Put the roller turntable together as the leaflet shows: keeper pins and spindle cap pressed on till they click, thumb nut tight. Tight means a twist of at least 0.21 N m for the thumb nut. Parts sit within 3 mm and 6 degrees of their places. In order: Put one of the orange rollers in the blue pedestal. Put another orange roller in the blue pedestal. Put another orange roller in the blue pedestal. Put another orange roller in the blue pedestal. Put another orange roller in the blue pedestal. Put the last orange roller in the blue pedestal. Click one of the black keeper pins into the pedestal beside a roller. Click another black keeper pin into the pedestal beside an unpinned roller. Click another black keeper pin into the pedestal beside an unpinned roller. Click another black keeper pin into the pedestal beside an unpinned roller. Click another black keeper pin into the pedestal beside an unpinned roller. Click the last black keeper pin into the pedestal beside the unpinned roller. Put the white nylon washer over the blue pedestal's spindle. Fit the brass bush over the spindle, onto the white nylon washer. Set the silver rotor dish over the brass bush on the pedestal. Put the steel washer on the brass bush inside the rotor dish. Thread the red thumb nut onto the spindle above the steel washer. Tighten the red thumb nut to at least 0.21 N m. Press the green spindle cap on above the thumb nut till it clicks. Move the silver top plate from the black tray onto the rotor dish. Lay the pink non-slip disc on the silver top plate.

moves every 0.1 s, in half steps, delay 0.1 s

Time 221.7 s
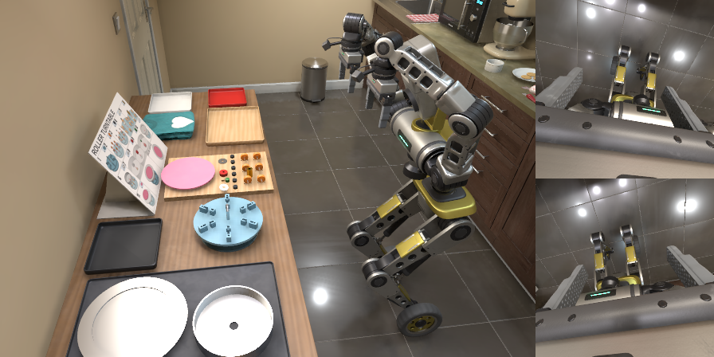C538 R571656591500600500487500599110e601635646 L582649519500600500487500599110e633629481

hold
R500496500 L500496500
R500488500e500488500 L500488500e500488500
R500478500e500476502 L500478500e500476498
R500468500e500466502 L500468500e500466498
R500460500e500460500 L500460500e500460500
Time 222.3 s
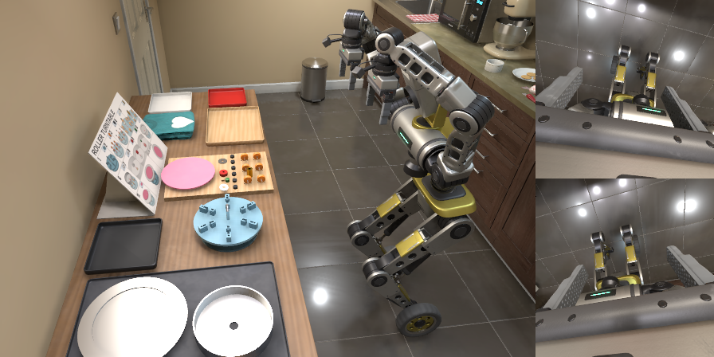C538 R571652591500600500487500599110e601632646 L582646519500600500487500599110e633627481

R500450500e501456496 L500450500e499456504
R500448500e501456496 L500448500e499456506
R500452500e503456496 L500452500e503456507
R500460500e500460500 L500460500e500460500
R500462500e498460500 L500460500e500460498
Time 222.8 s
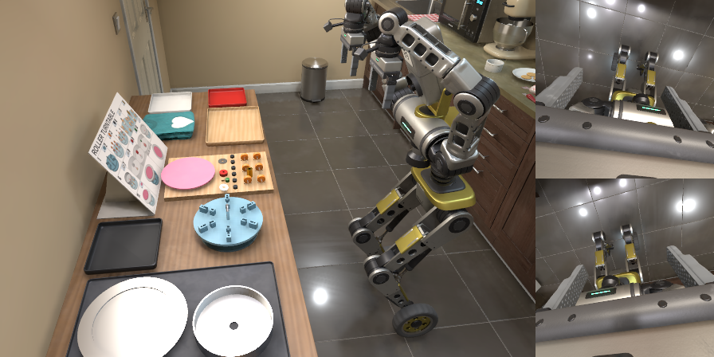C538 R571639591500600500487500599110e601621646 L582633519500600500487500599110e633615483

R500460500e500458500 L500460500e500458500
R500458500e502456498 L500458500e502456502
R500460500e500460500 L500460500e498460498
R500460500e498460500 L500460500e498460498
R500458500e500460500 L500460500e500458500
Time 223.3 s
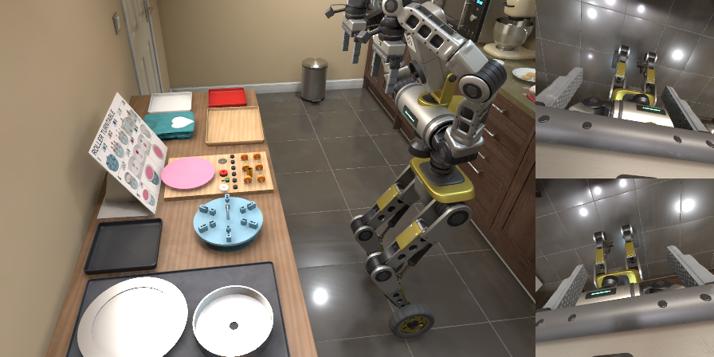C538 R571628591500600500487500599110e601609646 L582622519500600500487500599110e633604482

R500458500e500458500 L500458500e502458502
R500460500e500460500 L500458500e500458500
R500460500e500458500 L500458500e500458500
R500458500e500458500 L500460500e500458500
R500458500e500458500 L500460500e500458500
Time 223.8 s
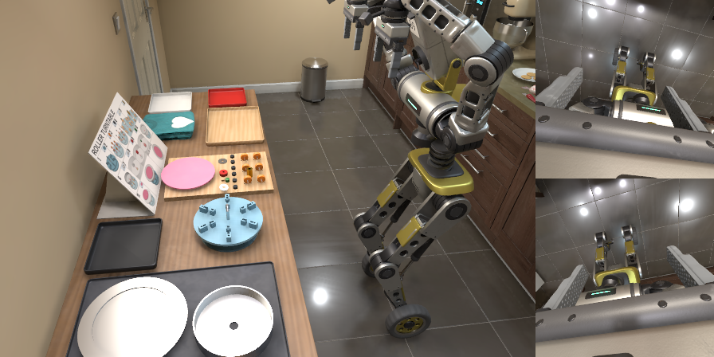C538 R571616591500600500487500599110e601598646 L582610519500600500487500599110e633592482

R500458500e500458500 L500458500e500458500
R500462500e498460502 L500460500e497460495
R500468500e499462506 L500468500e499462492
R500478500e499468506 L500478500e501468492
R500490500 L500490500
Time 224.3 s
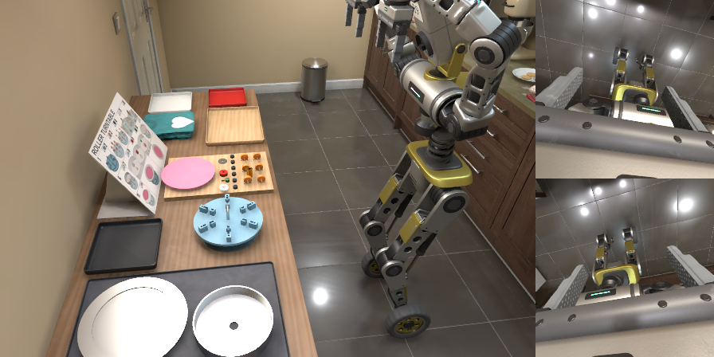C538 R571606590500600500487500599110e601585646 L582600519500600500487500599110e633580481

hold
hold
hold
hold
B501500502
R500498500 B506500510
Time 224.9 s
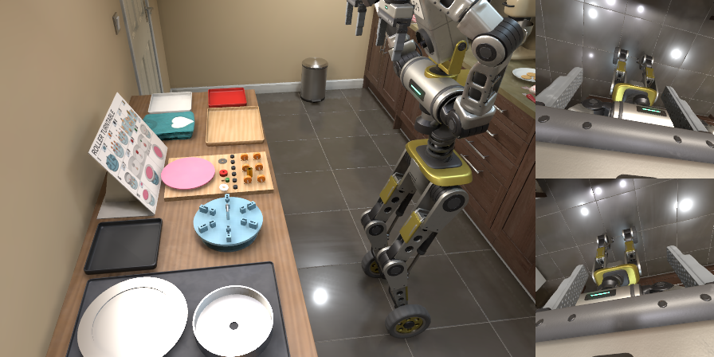C538 R571606590500600500487500599110e601585646 L582600519500600500487500599110e633579481

B515500523
R496500497 L496500497 B525501538
B533502551
B539502562
L500500498 B543502568
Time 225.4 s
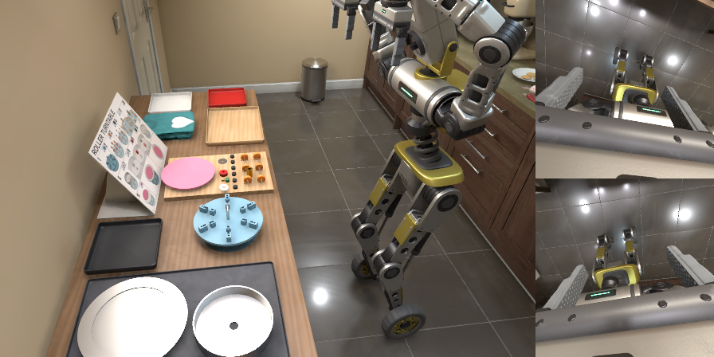C538 R557606577500600500474500597110e583585639 L577600508500600500474500597110e632579478

R500500498 B545503572
R498500498 L500500498 B545503572
B543503569
B539503562
B533502553
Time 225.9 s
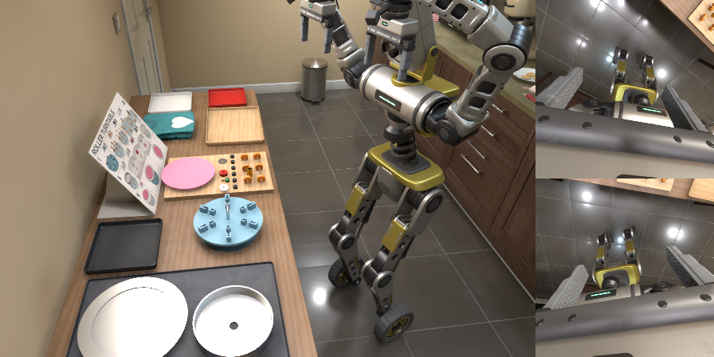C538 R532606542500600500448500585110e537585605 L571600481500600500448500585110e634580468

B526501541
B517500527
L501498504 B508500512
R503498507 L501498504 B505500497
L501498504 B510500481
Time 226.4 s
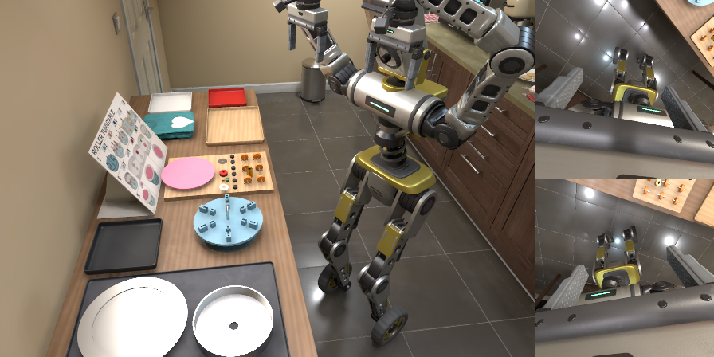C538 R527606531500600500441500581110e526585594 L571599473500600500441500581110e633580464

B520499467
L492502499 B529499454
L492502499 B537498443
R498502502 B541498434
B544497429
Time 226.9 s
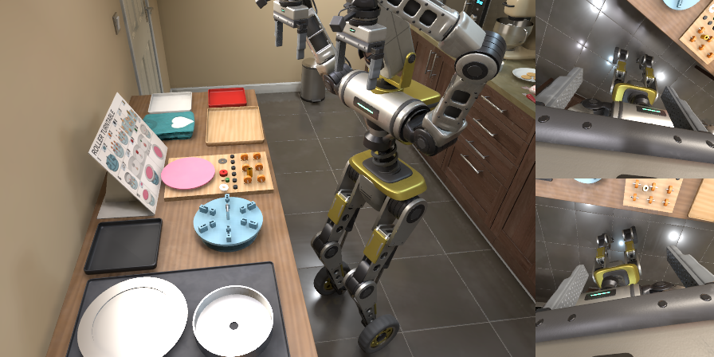C538 R511606538500600500457500590110e522585601 L544599473500600500457500590110e603579453

L498500502 B545497428
B543497430
B540498435
B534498444
B527499455
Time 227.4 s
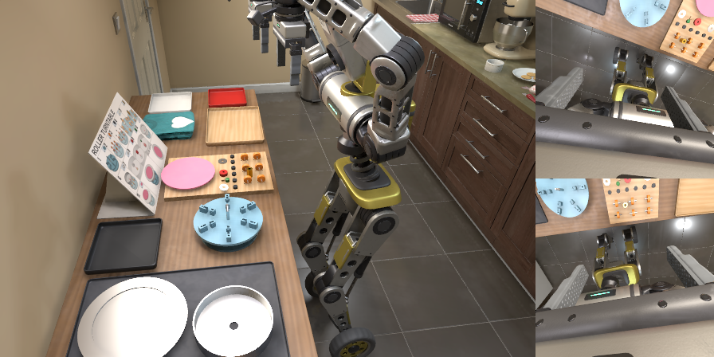C538 R493606551500600500479500598110e518585609 L509600481500600500479500598110e567579448

B519499468
R504498499 B511500483
R503498496 L505500497
hold
hold
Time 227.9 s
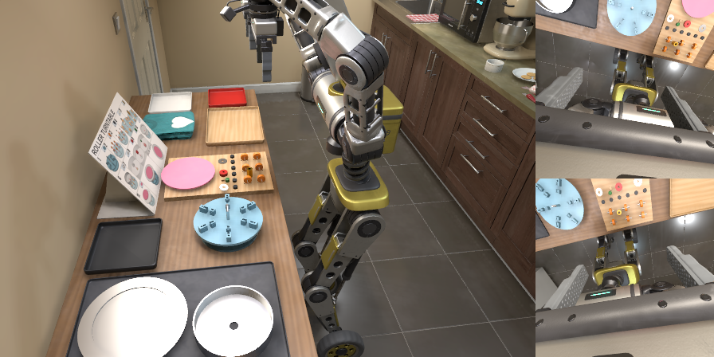C538 R488606556500600500487500599110e517585612 L499600485500600500487500599110e549580447

R500500502
hold
hold
hold
R468518499499500508500
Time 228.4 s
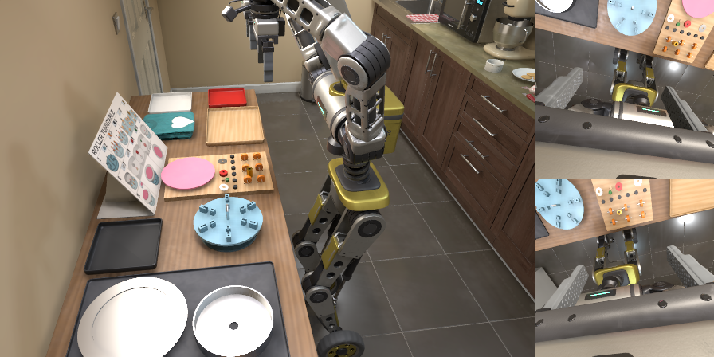C538 R488606556500600500487500599110e517585613 L499600485500600500487500599110e550580447

R435536499497500516500
R421544501499500518500
R423544499499500518500e483514507
R425544499497500518500
R425544499497500520500
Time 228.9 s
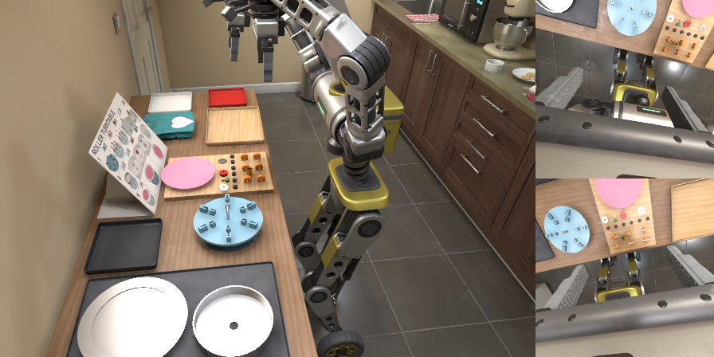C538 R470615556486599498487500599110e513588614 L498600485500600500487500599110e549580447

R421544501499500520500
R421542501499500520500e481516503
R423540499497500520500
R425538497497500520500
R425540497497500518500
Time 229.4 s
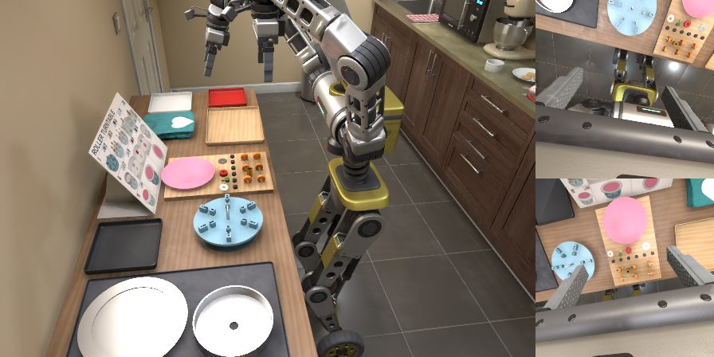C538 R449627556469595496487500599110e507593615 L499600485500600500487500599110e549580447

R425540499499502518500e480514497
R425540499499502520500
R425540499497500520500
R429544498497500516500
R434546497498500514500
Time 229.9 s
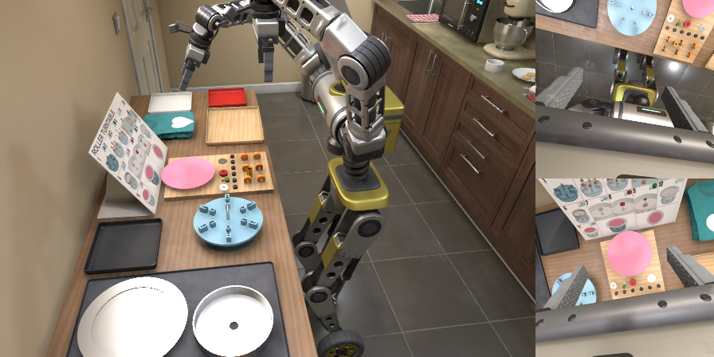C538 R429638555454588494487500599110e500599614 L499600485500600500487500599110e550579447

R438548494498500514500
R440548496500500514500e480520486
R440548496500500514500
R438546495498500514500
R436548493498500514500
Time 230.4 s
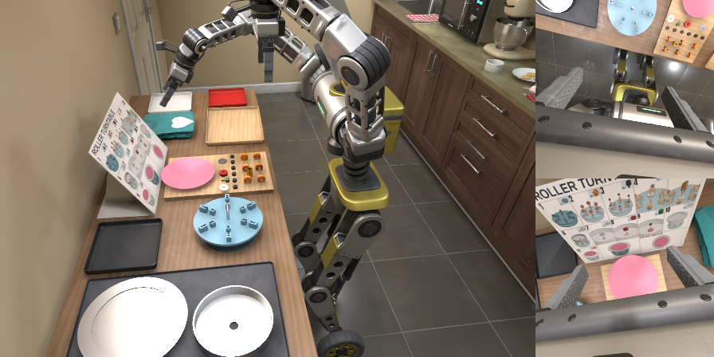C538 R412651554443582493487500599110e493605611 L499600485500600500487500599110e549580447

R436550493498500514500
R438548494498500514500
R444542495498500512500
R466526498499500508500
hold
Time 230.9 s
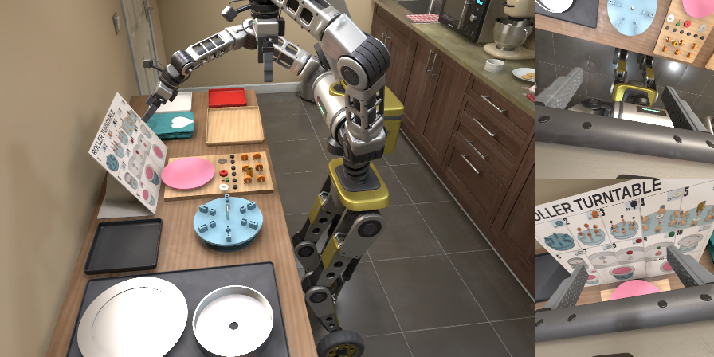C538 R396664552435575491487500599110e486614605 L498600485500600500487500599110e549580447

R500498500
hold
R500506500
R500532498501500494500
R502562498502500486500e486520485
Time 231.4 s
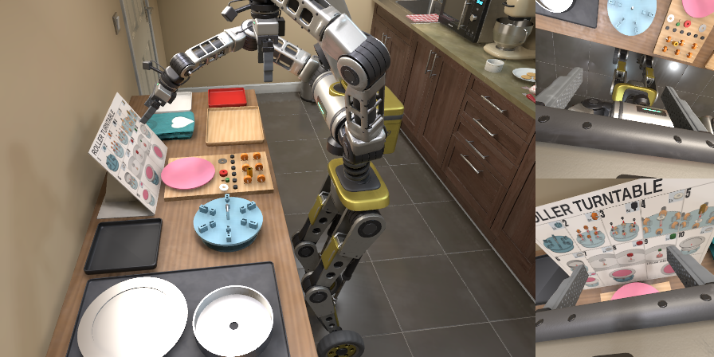C538 R395665552434575491487500599110e485615605 L499600485500600500487500599110e549580447

R502576498503500484500
R503576496503500484500
R505578497501500484500
R504578499501500484500
R502576498503500484500
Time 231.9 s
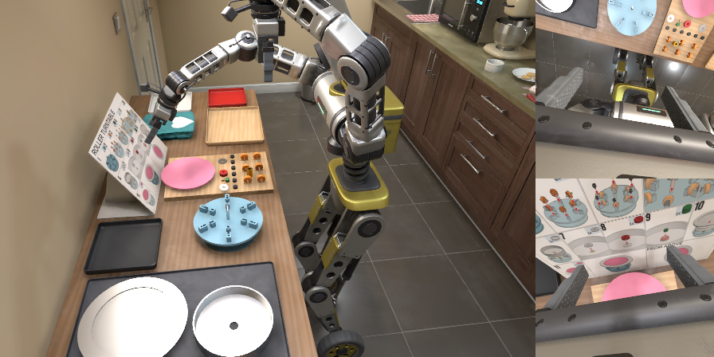C538 R396686551446584493487500599110e481623600 L499600485500600500487500599110e549580447

R503568496502500486500
R502542498499500492500
R502514500501500496500
hold
R500500500500500500500
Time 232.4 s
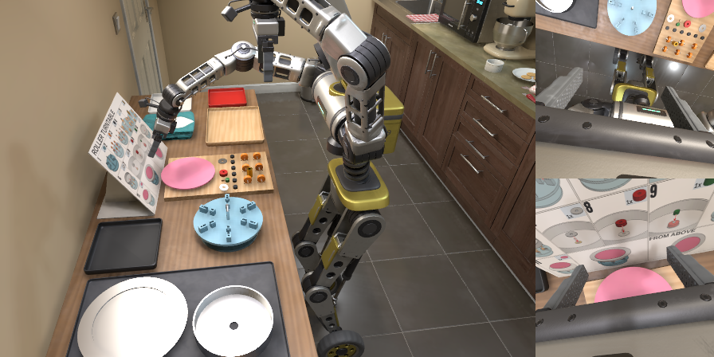C538 R397697551454588494487500599110e478631597 L499600485500600500487500599110e549580447

R505502497
R530502479501500494500
R555502461502500490500
R568500449502500488500
R570500449502500486500e505474483
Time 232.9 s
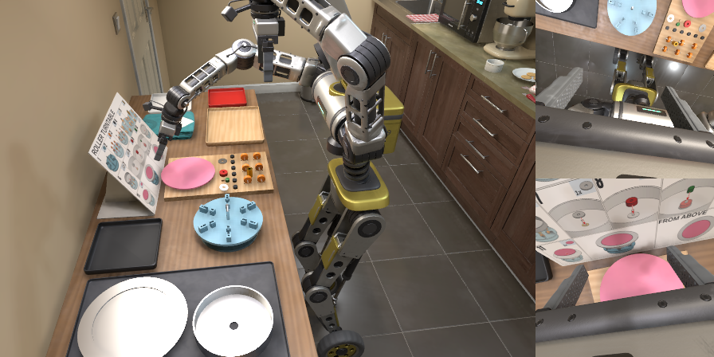C538 R407698544459591495487500599110e478628596 L499600485500600500487500599110e549580447

R568502447500500486500
R568502447500500486500
R570502447500500486500
R572500449502500488500
R572502449502500488500
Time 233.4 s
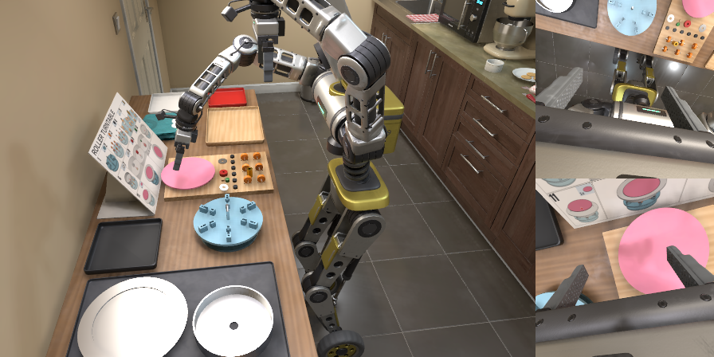C538 R424698531469595496488500599110e479624591 L499600485500600500487500599110e549579447

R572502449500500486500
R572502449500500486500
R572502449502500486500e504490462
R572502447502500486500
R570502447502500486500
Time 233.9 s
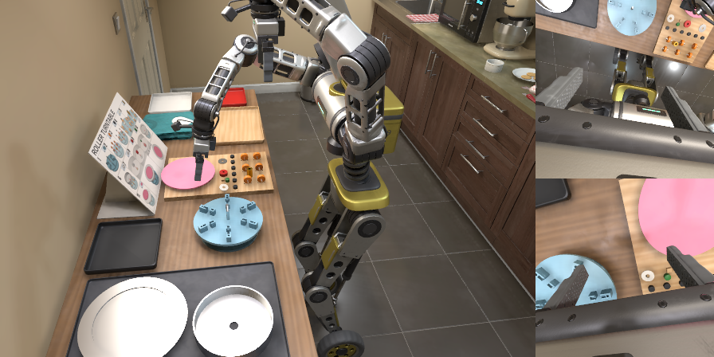C538 R446699516482598498488500599110e480621581 L499600485500600500487500599110e549580447

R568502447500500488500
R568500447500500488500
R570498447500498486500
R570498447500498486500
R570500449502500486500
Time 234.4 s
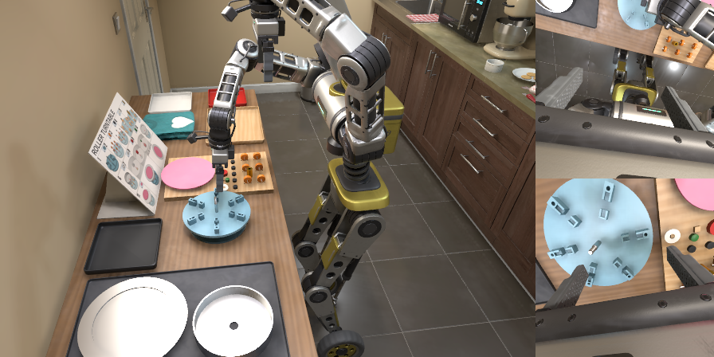C538 R465699502494600499487500599110e482622570 L499600485500600500487500599110e549580447

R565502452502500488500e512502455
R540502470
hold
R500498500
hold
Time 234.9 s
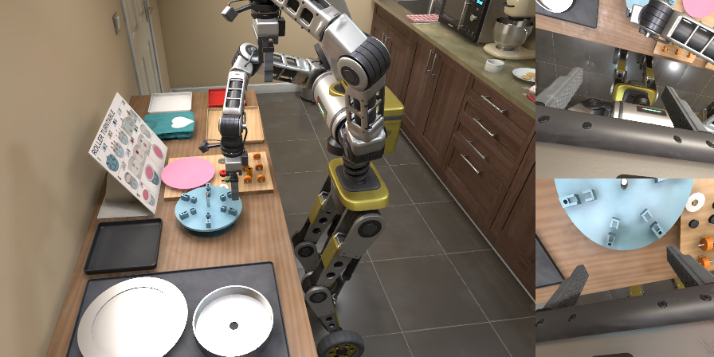C538 R474699496499600500487500599110e483622564 L499600485500600500487500599110e549580447

R502500502500502498495
R507504517500514498500
R513506533500528500492
R515506541500534500500
R518508540500536500495
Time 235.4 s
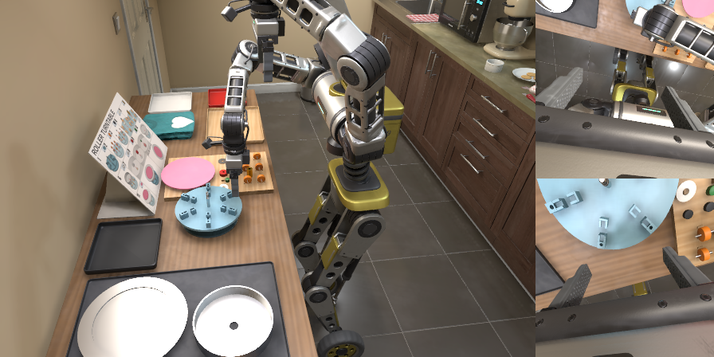C538 R476700501500600500504500600100e483619568 L499600485500600500487500599110e549580447

R518508540500534500500
R517506541500534500495
R517504541500534500500
R517506541500534500495e508474526
R517506541500534500500
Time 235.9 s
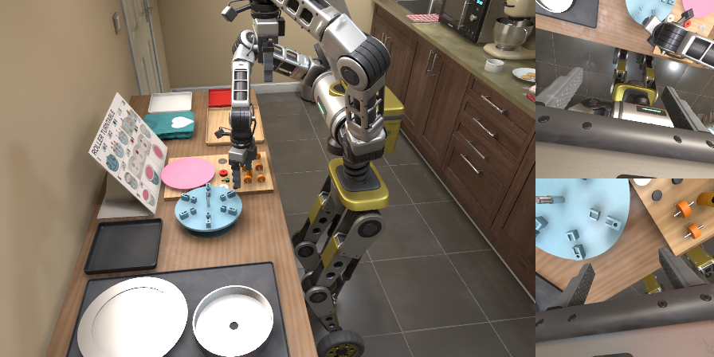C538 R481702512500600500536500593085e484614577 L499600485500600500487500599110e549580447

R518504540500534500495
R518504540500534498500
R514504539500532498500
R508504526500520500500
hold
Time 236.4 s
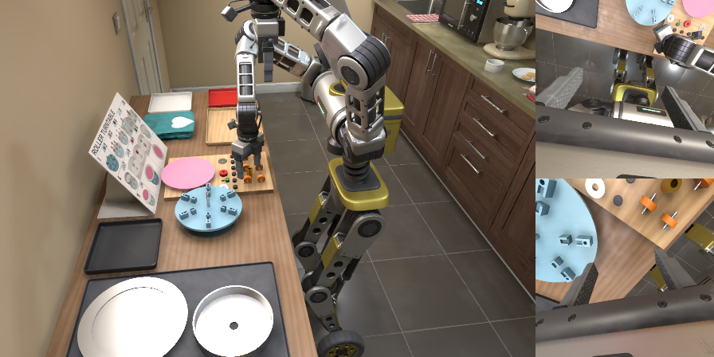C538 R485703522500600499561501579080e486609583 L499600485500600500487500599110e549580447

hold
hold
R508506512502514498494
R516512523500530500488
R519514530500534500500
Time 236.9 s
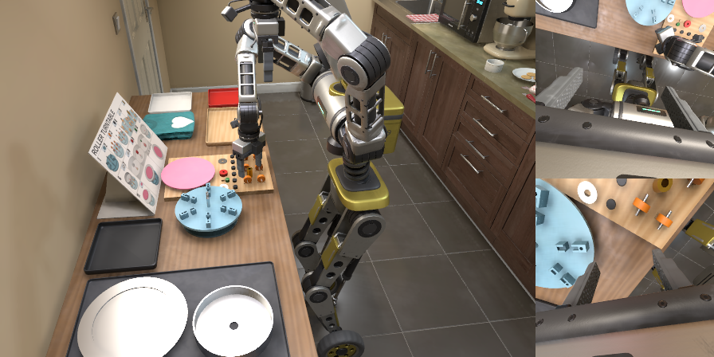C538 R486704524500600500567500574068e486609583 L499600485500600500487500599110e549580447

R519514532500534500494
R519514530500534500500e511482504
R517514529500534500494
R518514527500534500500
R519516530500534500494
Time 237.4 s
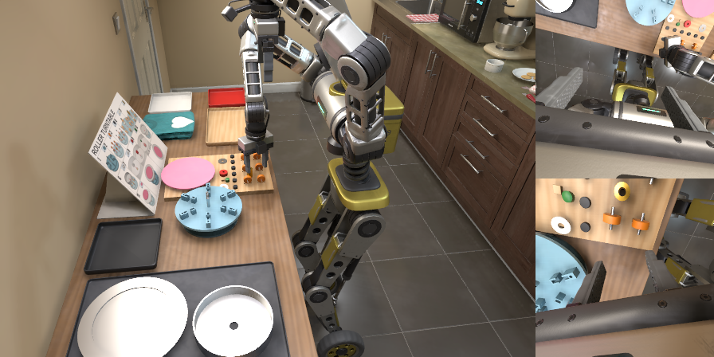C538 R491708532500600500587500549056e488605586 L499600485500600500487500599110e549579447

R519516530500534500500
R519514530500534500494e505496507
R519514530500534500500e497504516
R517514529500532500500e492512521
R509510518500520498500
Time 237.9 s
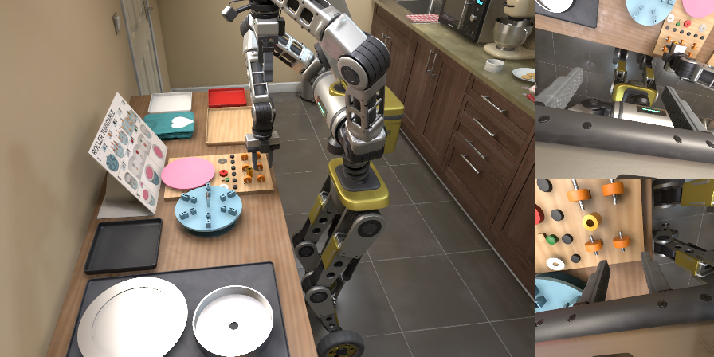C538 R496712540500600500598500519044e490603588 L499600485500600500487500599110e549579447

hold
R500500500500502500500
hold
hold
R490532498502498500494e478536498
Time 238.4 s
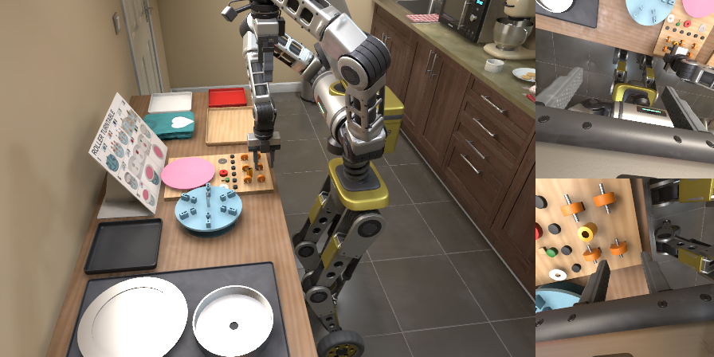C538 R497713542500600500599500512044e489604590 L499600485500600500487500599110e550579447

R482562499e460570499
R486558500e465564502
R496538499e480542501
R500530500e484534501
R500526500
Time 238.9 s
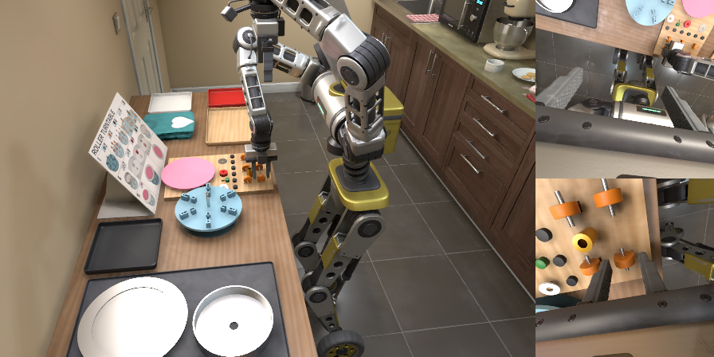C538 R494725542500600501599500513038e482616590 L499600485500600500487500599110e549580447

R500516500
hold
hold
hold
R500500500500500500495
hold
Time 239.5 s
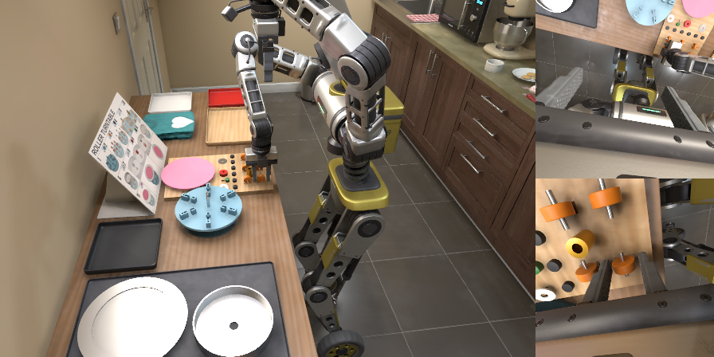C538 R494727542500600501599500513038e480620589 L499600485500600500487500599110e550579447

R500500500500500500495
hold
R500500500500500500495
hold
R500500500500500500495
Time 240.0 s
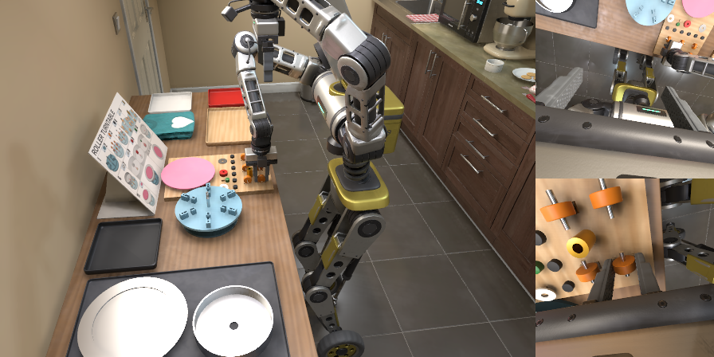C538 R494727542500600501599500513029e480620589 L499600485500600500487500599110e549579447

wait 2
R500476500e501506531
R498450498
R491428494
R478418486
R458432473
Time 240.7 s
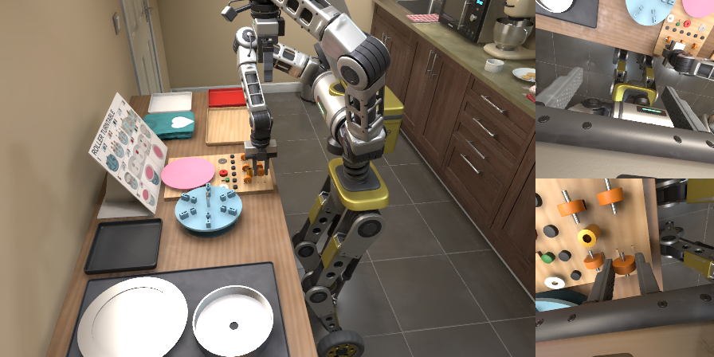C538 R493718541500600500599500513029e482617595 L499600485500600500487500599110e549580447

R437454463
R424476457
R419492454
R419500454498502502500
R419500454
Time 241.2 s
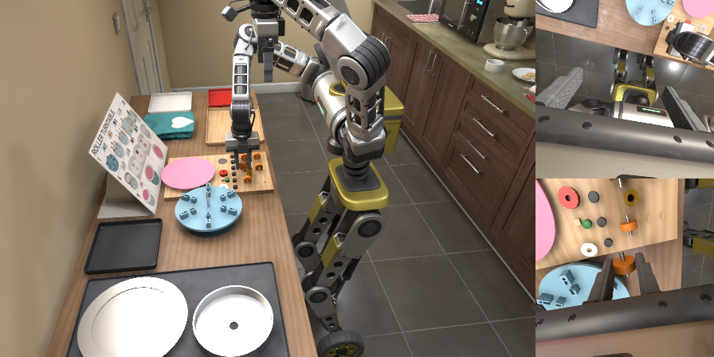C538 R477707531501600501599499513029e482617593 L499600485500600500487500599110e549580447

R419500454
R419504452
R421516454
R429526462
R457532476
